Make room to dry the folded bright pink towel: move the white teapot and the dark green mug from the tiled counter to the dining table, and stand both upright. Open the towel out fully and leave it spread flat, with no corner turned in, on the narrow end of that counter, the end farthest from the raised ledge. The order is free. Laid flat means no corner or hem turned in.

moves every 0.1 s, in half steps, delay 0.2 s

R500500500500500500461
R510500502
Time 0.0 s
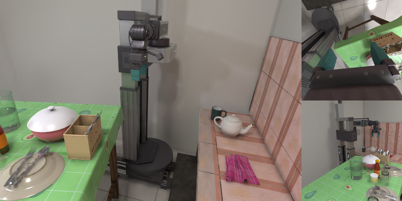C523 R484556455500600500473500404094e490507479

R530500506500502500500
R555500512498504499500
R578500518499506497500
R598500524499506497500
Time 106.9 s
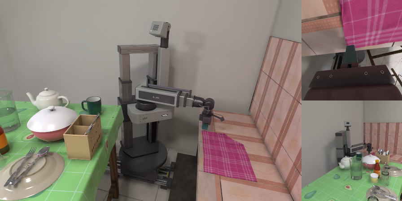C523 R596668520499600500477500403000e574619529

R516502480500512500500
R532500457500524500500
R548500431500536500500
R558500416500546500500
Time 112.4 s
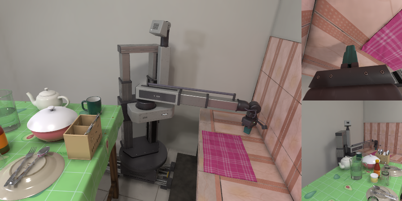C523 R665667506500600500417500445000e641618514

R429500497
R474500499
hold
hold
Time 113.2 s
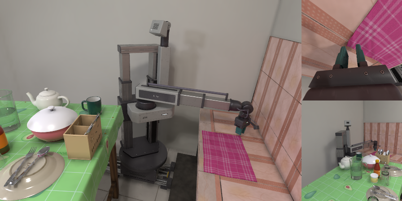C523 R653667506500600500415500448024e629618514

R500518500e500518500
R500534500e500534500
R500542500e500542500
R500538500e500538500
R500522500e500522500
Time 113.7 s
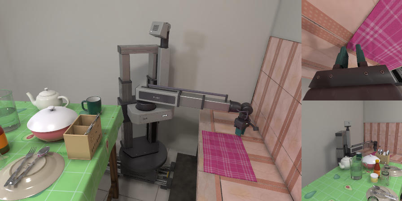C523 R653670506500600500415500448024e629621514

hold
hold
hold
R500500500500500500488
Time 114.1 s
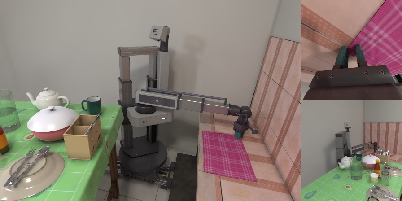C523 R653675506500600500415500448024e629627514

hold
hold
hold
hold
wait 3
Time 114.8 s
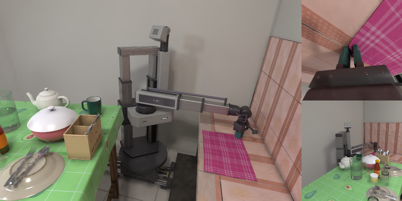C523 R653675506500600500415500448012e629626514

hold
hold
hold
hold
R500500500500500500512
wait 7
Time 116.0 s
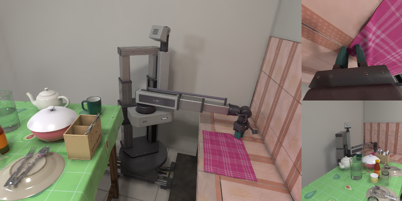C523 R652675506500600500415500448024e629626514

R508500506
R516500509
hold
R505500503
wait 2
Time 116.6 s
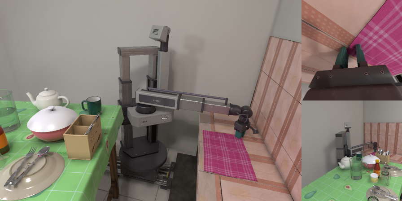C523 R654675507500600500415500448024e631626515

hold
R502494501e500492500
R502480501e500480500
R500466500e500466500
R500452500e500458500
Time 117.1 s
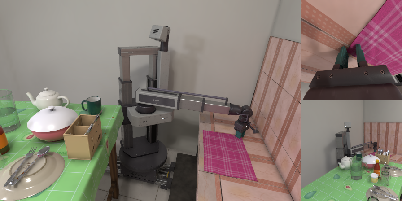C523 R655674507500600500415500448024e631626515

R500444500e500454500
R500440500e500454500
R500442500e500454500
R500442500e500454500
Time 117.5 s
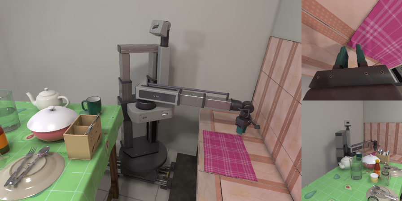C523 R655665507500600500415500448024e631618515

R500440500e500454500
R500440500e500454500
R500442500e500454500
R500442500e500454500
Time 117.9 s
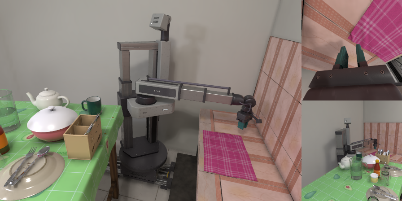C523 R655655507500600500415500448024e631608515

R500442500e500454500
R500446500e500454500
R500456500e500456500
R500472500e500472500
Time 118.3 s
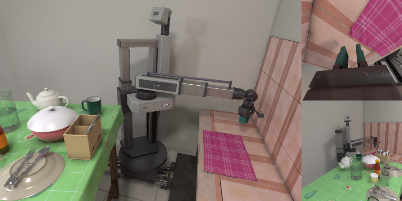C523 R655645507500600500415500448024e631598515

hold
hold
hold
hold
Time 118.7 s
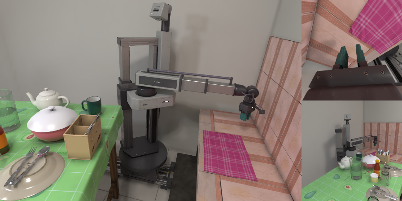C523 R655640507500600500415500448024e631592515

R484500501500488500500
R466500503500476500500
R447498502501462498500
R436500502501452498500
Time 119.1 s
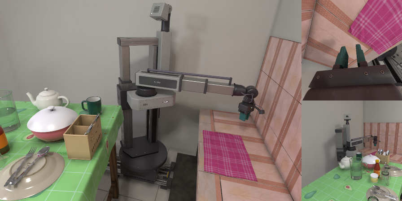C523 R653641507500600500418500443024e630592515

R429500504502446501500
R428500506502446501500
R429500504500448500500
R429500504501448498500
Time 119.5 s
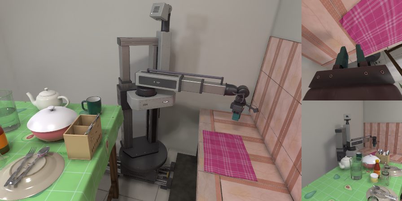C523 R641641508500600501438501421024e617592516

R442500503502456501500
R457500502502468501500
R477500501500482500500
hold
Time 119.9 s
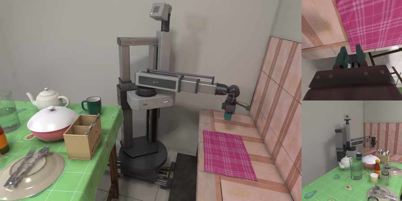C523 R626641509500600502473502404024e603592517

hold
R500500500
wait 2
R500502500
R500512500e502512501
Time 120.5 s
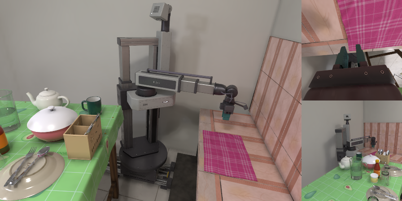C523 R624641509500600502478502402024e600592517

R500526500e502526501
R500542500e502538501
R500552500e502544501
R500560500e502548501
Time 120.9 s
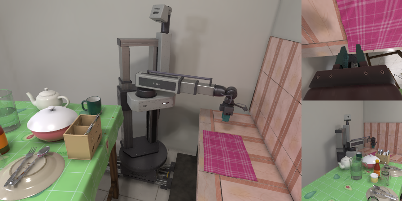C523 R624643509500600502478502402024e600594517

R500560500e502546501
R500560500e502546501
R500560500e502546501
R500558500e500546500
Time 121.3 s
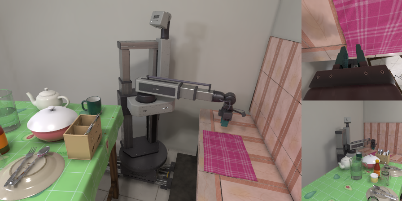C523 R624654509500600502478502402024e600604517

R500560500e500546500
R500558500e500546500
R500558500e502546501
R500556500e502546501
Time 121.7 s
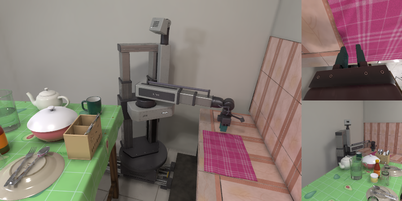C523 R624664509500600502478502402024e600614517

R500548500e501546498
R500536500e501536498
hold
hold
